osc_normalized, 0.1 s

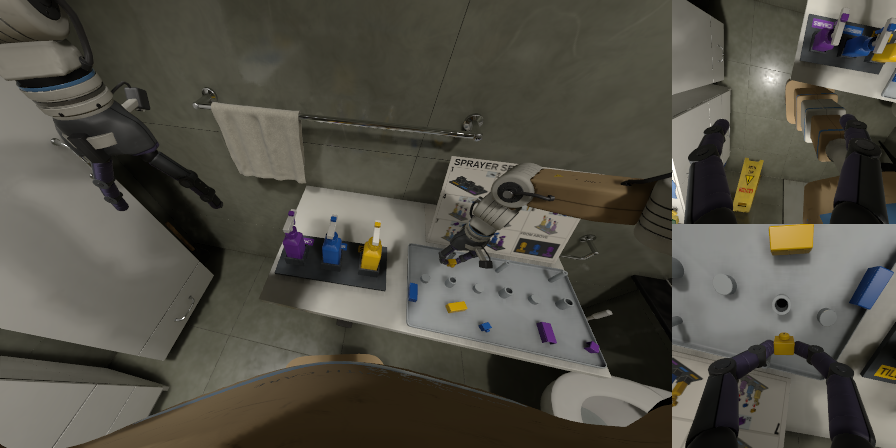R 402 -365 80, 1 0 -100, -1 100 0, 17, tips 0 -17 146, 0 17 146. L 342 256 426, 0 0 -100, 0 -100 0, 126, tips 0 75 146, 0 -74 147. Base. Camera 91 -3 687, 61 -2 -79, -3 -100 0

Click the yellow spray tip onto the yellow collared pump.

[0.000, 0.001, 0.042, 0.000, 0.000, 0.000, 0.96, 0.000, 0.000, 0.000, 0.000, 0.000, 0.000, 0.000, 0.000, 0.000, 0.000, 0.000, 0.000, -1.00, 0.000, 0.000, 0.000, 0.000, 0.000, 0.000, 0.000, 0.000, 0.000]
